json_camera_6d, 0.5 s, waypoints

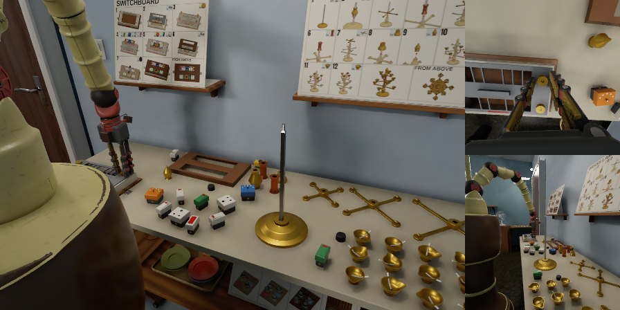R -403 51 1127, 5 89 45, 94 11 -33, 34. Base. Camera 593, -5 -89 -45
{"arm": {"position": [-0.403, 0.051, 1.127], "rotation": [0.345, -0.438, 0.830, 0.937, 0.112, -0.330], "gripper": 0.034}, "base": [0.000, 0.000, 0.000]}

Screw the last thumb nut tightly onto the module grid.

{"arm": {"position": [-0.403, 0.051, 1.127], "rotation": [0.218, -0.448, 0.867, 0.975, 0.053, -0.218], "gripper": 0.015}, "base": [0.000, 0.000, 0.000]}
